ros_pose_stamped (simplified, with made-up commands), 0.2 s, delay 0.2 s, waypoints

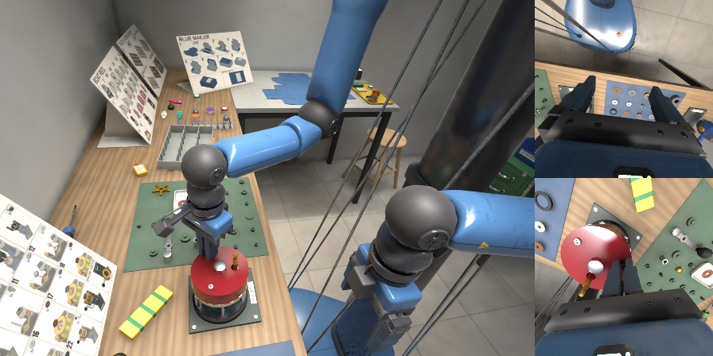R 403 -8 129, 0 0 -100, 67 -74 0, 9. L 159 202 192, 0 0 -100, 0 100 0, 94. Base. Camera 407 399 645, -22 -76 -61, -97 21 9
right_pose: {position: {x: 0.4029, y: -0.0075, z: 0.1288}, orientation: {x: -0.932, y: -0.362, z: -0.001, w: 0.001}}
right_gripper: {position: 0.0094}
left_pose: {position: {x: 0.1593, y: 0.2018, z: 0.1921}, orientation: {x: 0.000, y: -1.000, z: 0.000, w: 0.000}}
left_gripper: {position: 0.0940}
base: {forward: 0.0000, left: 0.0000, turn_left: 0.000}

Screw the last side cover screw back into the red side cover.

right_pose: {position: {x: 0.4027, y: -0.0077, z: 0.1294}, orientation: {x: -0.932, y: -0.363, z: 0.000, w: 0.000}}
right_gripper: {position: 0.0164}
left_pose: {position: {x: 0.1593, y: 0.2020, z: 0.1919}, orientation: {x: 0.000, y: -1.000, z: 0.000, w: 0.000}}
base: {forward: 0.0000, left: -0.0003, turn_left: 0.000}
